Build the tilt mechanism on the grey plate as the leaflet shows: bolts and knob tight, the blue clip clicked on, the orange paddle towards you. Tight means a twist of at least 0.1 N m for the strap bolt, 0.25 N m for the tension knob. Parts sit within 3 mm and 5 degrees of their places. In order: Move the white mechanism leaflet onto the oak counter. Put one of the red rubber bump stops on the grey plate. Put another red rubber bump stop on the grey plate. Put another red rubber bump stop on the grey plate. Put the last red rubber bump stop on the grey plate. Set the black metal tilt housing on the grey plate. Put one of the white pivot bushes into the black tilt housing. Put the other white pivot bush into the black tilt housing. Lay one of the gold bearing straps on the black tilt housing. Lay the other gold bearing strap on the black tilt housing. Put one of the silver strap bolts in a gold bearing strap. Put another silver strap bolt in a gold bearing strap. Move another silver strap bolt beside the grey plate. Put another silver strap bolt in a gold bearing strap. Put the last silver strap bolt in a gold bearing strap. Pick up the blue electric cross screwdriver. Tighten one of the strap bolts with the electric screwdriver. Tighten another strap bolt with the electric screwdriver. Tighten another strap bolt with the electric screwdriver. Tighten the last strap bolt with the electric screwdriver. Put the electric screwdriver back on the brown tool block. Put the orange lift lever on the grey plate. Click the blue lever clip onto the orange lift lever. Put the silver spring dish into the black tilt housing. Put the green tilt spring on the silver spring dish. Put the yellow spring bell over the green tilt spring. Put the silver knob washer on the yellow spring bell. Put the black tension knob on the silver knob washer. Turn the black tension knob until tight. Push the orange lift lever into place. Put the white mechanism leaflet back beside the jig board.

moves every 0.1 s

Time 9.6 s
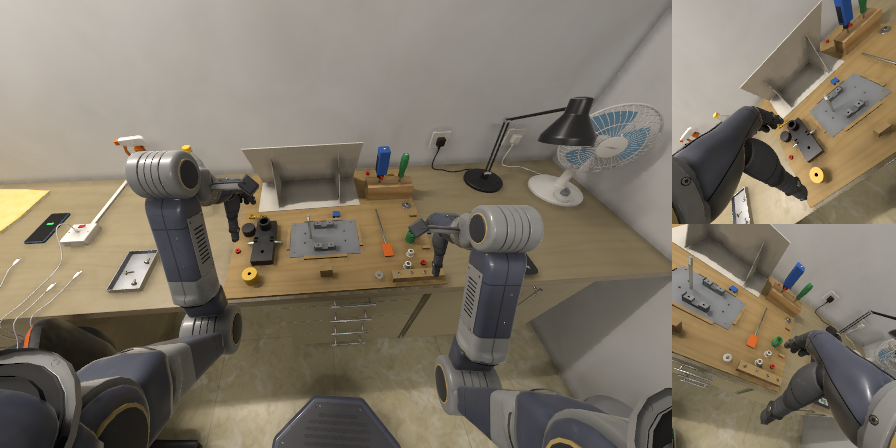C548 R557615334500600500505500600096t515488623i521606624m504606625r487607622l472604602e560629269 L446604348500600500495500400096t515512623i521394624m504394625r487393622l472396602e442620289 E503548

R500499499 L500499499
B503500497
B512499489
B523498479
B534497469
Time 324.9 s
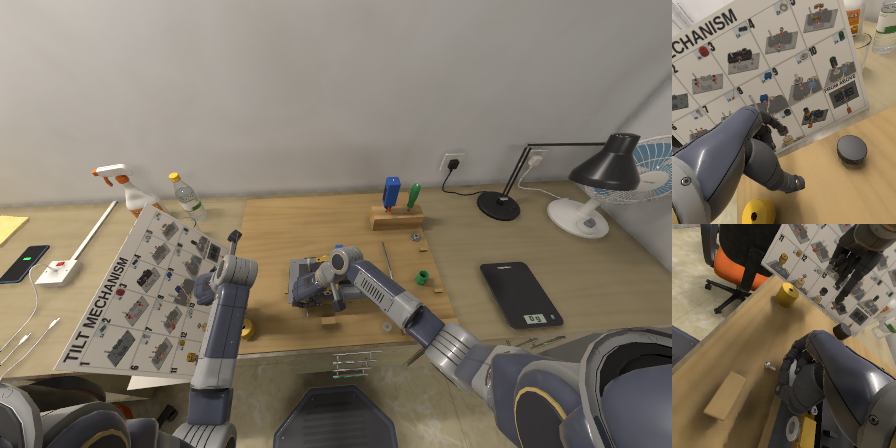C550 R480683322500600493400500492000t518539605i520551607m507545564r490543557l479541552e559628276 L419663327498597526600500509055t516501624i515405626m506457574r490460566l479461560e447634240 E496550

Lt500508500i500492499
Lt499510499i500491498
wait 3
Lt500501500
hold
hold
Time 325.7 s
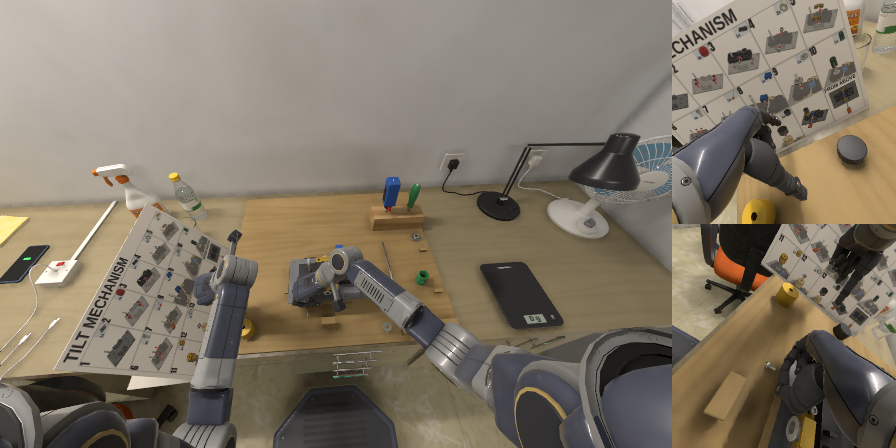C550 R480683322500600493400500492000t518539606i519551607m507545564r490543557l479541552e559628276 L419663327498597526600500509071t515512623i515395624m506457574r490460566l479461560e447634240 E496550

hold
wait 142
R501498499
R501494499t500502499i500499499m500500501r500499501l500499501 L502498499499503500500
R501487500t500496500i499505500m500501503r500498504l500500503 L505497498498507500500
R505477502500503500500t500491501i499512500m500499507r500499504l500499503 L508496498497512501500
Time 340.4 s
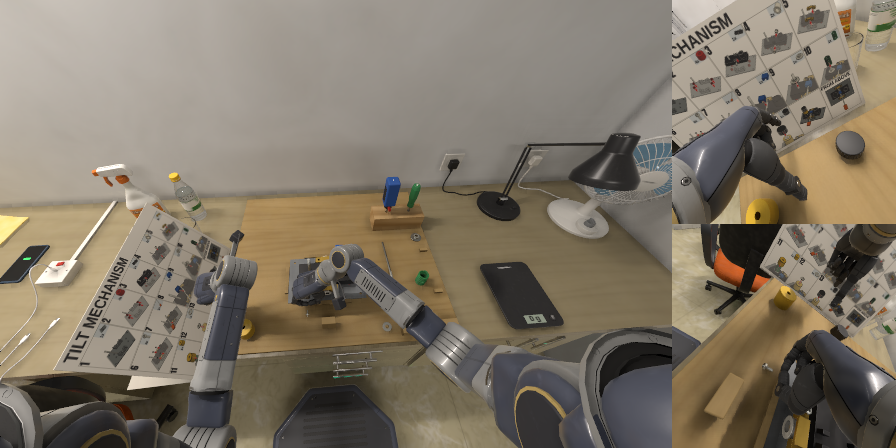C550 R480679322500600494400500492000t518538605i519554607m507545566r490541560l478541554e560628276 L421663327499597524600500502071t515512623i515395624m506457574r490460566l479461560e447634239 E496550

R511469506501507500500t500490502i498513500m500499504r500499507l501498506 L510495498497515501500
R523468512501512500500t500492502m499500503 L511494498496517500500
R533471517500515500500t500497500m499500504r500499504 L511494498496518501500
R540475521500517500500l500500502 L511494498496518501500
R543479523501517499500m500500502l500500501 L511494498496518501500
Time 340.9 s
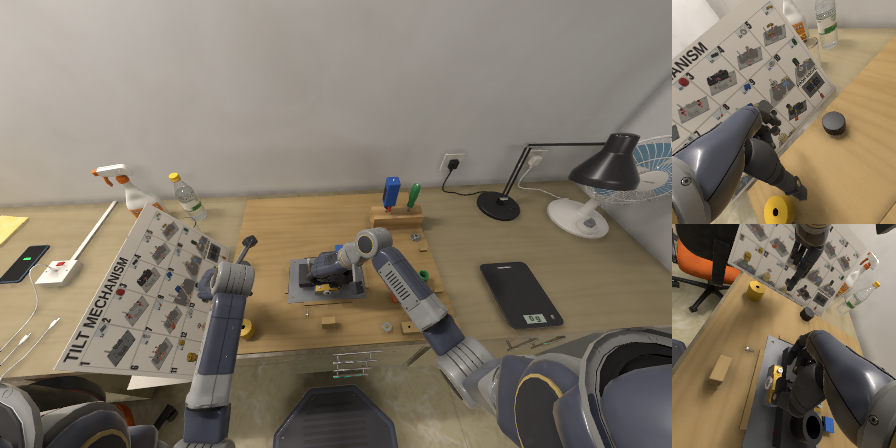C550 R496664331498600495402499518011t518529607i517565608m506544573r490540566l479539559e564630271 L426660326504599515595501469071t515512623i515395624m506457574r490460566l479461560e448634235 E496550

R544481524501517499500m500500501 L511495498496517501500
R544481524501518499500 L511495497496517502500
R543480523501518499500 L512494498497518502500
R543480523501518499500 L512494498497518502500
R543480524500517499500 L511495498497518502500
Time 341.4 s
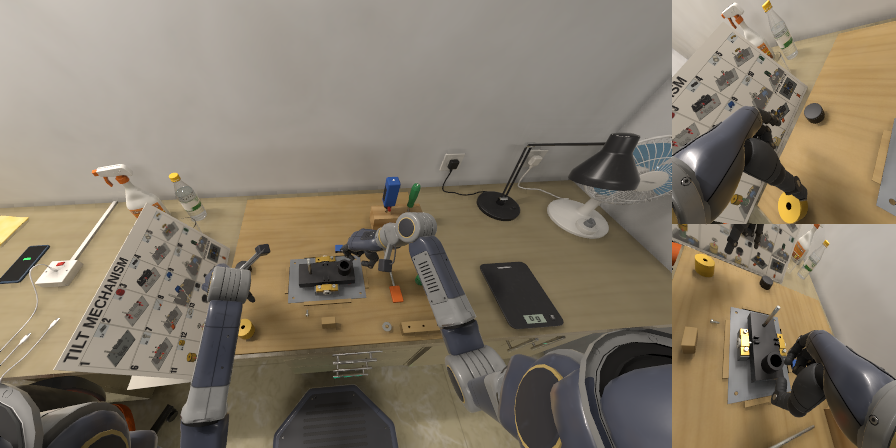C550 R520653345498600497413500550011t518529606i517566608m506544574r490540566l479539560e567630268 L433657325504600507580501439071t515512623i515395624m506457574r490460566l479461560e449634232 E496550

R543480524500517499500e513494509 L511495497496517502500
R543480524501517499500e514494510 L511494498497517503500
R541481522501517499500 L512494498497518503500
R532485517501513499500 L512495497498518503500
R522490511501509499500 L512495497498517504500
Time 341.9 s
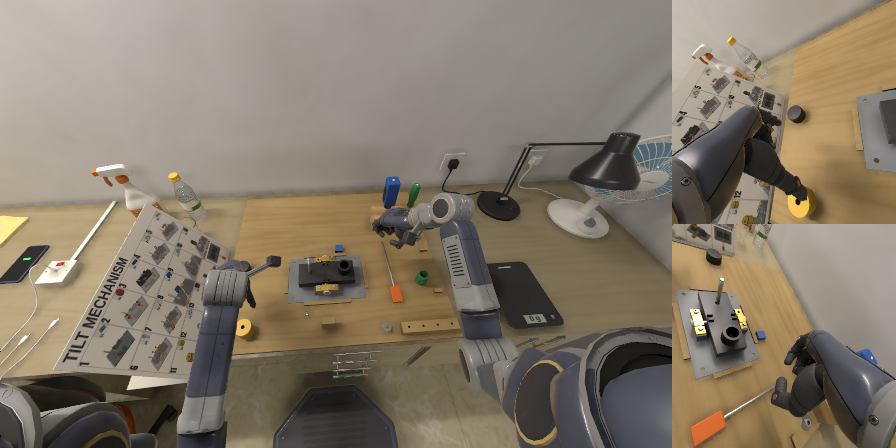C550 R540644357499600499430500572011t518529606i517566608m506544574r490540566l479539560e572627273 L439654324500600500555501417071t515512623i515395624m506457574r490460566l479461560e449634229 E496550

R511495505500505500500 L511495497498517504500
L511494497498518503500
L511494497498518503500
R499499499 L512494497499517504500
L512495497499517504500
